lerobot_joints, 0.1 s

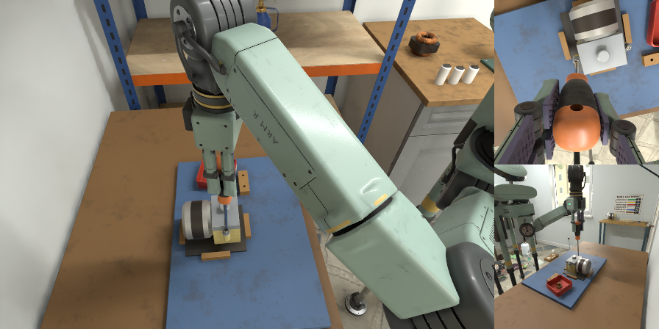R joints -39 111 62 93 65 115 138, 668 -95 251, 0 0 -100, -39 -92 0, 31. Torso joints 619. Camera 710 239 632, -16 -67 -73, -97 23 0
{"j1.pos": -38.6, "j2.pos": 111.1, "j3.pos": 61.9, "j4.pos": 92.9, "j5.pos": 65.5, "j6.pos": 114.9, "j7.pos": 138.1, "grip.pos": 26, "t1.pos": 618.9}

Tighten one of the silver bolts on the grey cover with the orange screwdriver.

{"j1.pos": -38.5, "j2.pos": 111.1, "j3.pos": 62.2, "j4.pos": 92.6, "j5.pos": 65.2, "j6.pos": 115.1, "j7.pos": 137.7, "grip.pos": 17, "t1.pos": 618.7}
